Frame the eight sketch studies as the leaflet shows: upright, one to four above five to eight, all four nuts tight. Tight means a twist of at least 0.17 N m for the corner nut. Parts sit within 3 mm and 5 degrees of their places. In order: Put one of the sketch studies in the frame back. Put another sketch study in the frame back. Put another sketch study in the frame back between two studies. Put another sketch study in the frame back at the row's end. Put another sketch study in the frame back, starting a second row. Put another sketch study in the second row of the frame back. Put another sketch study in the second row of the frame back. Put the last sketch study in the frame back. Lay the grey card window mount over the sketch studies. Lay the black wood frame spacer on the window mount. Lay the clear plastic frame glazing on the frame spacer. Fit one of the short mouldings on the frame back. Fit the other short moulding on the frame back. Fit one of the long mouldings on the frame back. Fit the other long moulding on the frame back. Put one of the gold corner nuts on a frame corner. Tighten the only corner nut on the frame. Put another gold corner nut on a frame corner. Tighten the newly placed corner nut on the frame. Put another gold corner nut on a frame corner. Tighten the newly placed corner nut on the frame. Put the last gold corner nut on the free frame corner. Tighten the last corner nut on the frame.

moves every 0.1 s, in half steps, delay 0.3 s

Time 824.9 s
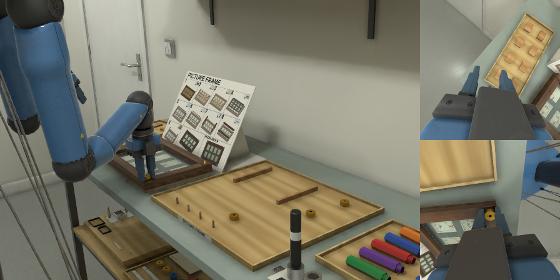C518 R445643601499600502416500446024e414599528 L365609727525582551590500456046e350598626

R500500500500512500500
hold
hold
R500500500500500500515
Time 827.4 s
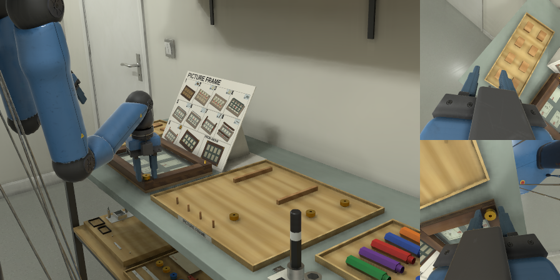C518 R445642601500600501411500455038e414599528 L365609727525582551590500456046e350598626

R500500500500440498500
R500498500500440500500
R498498500500440500500
R500500500500440498500
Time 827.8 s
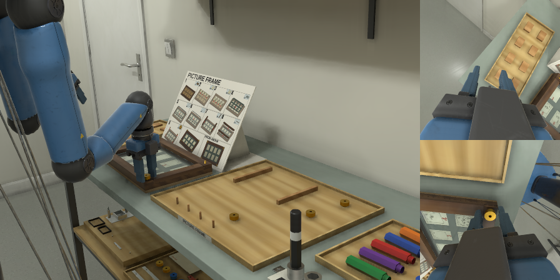C518 R445643601500600502441501419038e414599528 L365609727525582551590500456046e350598626

R500500500500440498500
R500500500500442500500
R500500500500440500500
R500500498500440498500
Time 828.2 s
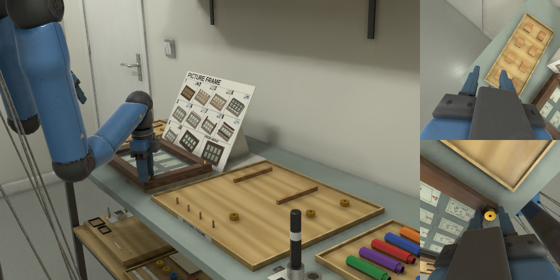C518 R445643601500600501484501401038e414599528 L365609727525582551590500456046e350598626

R500498498500440498500
R500498500500440500500
R500500500500442500500
R500500500502442498500
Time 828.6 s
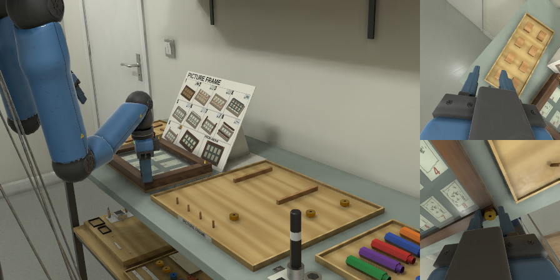C518 R445643601500600501530501404038e414599528 L365609727525582551590500456046e350598626

R500500500502440498500
R500500500500440500500
R500500500500440500500
R500500500500440498500
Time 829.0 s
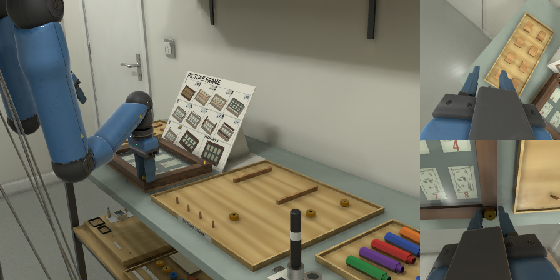C518 R445642601500600502569501428038e414599528 L365609727525582551590500456046e350598626

R500500500500440498500
R500498500500440498500
R500498500500440500500
R500500500500446500500
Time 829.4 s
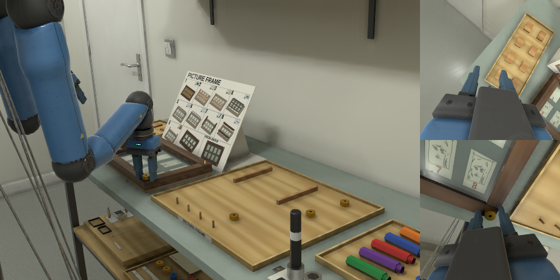C518 R445643601500600502594501467038e414599528 L365609727525582551590500456046e350598626

R500500500500470500500
hold
R500500500500498500500
R500500498
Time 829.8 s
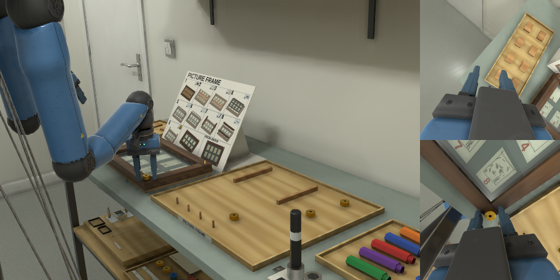C518 R445643601500600502600500508038e414599528 L365609727525582551590500456046e350598626

hold
hold
hold
R500500500500502500493
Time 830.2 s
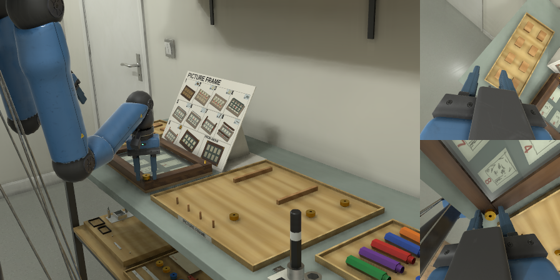C518 R445643601499600502600500509038e414599528 L365609727525582551590500456046e350598626

hold
hold
hold
R500498500500500500493
hold
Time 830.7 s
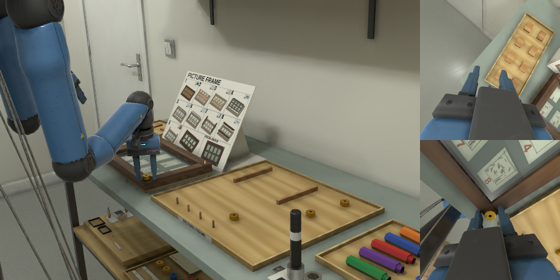C518 R445643601499600502600500509031e414599528 L365609727525582551590500456046e350598626

R500498500500500500493
hold
hold
hold
